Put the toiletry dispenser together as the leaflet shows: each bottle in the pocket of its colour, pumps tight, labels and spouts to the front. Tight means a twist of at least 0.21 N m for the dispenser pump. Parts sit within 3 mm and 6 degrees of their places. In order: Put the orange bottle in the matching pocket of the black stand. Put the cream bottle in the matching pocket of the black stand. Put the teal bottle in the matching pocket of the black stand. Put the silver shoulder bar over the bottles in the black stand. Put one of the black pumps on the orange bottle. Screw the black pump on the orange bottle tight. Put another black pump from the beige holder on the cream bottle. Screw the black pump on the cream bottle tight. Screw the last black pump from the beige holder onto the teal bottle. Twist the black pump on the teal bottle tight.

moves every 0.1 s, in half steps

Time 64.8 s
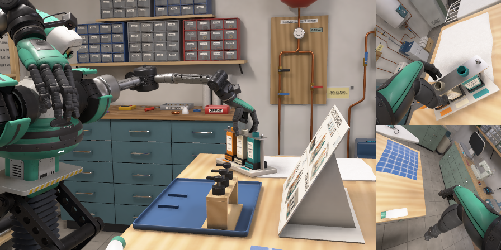C510 R438528455500600501568500427096t515488623i521606624m504606625r487607622l472604602e354531465 L549578657500600500410500457052t515488624i524421625m506421625r490458559l478459553e456528695

Lt500499500l501501503
Lr499500504
Lt500498500r500500502l500500502
L502484500500502500500r500500502l500500503
L502458500500504500500l500500502
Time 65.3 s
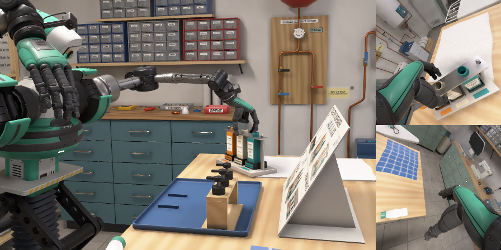C510 R438528455500600501568500427096t515488623i521606624m504606625r487607622l472604602e354531465 L550577657500600500410500457052t515487624i524420625m506419625r490459564l478460557e456528695

L497446482500514500500r500500502l500500502
L487450454500526500500r500501501
L482464427500534500500i500501500m500501500
L479480411500536500500
L477494401500536500500t500497500i500502500
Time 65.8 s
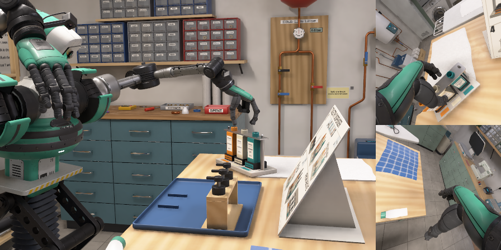C510 R438528455500600501568500427096t515488623i521606624m504606625r487607622l472604602e354531465 L547566646500600500403500476052t515487624i524420625m506420625r490460566l478460559e457526693

L475504397500536500500t500499500i500501500
L475506393500536500500e521484475
L475506393500534500500e523478469
L477504395500534500500m500501500e525480465
L477504397498534500500e527484461
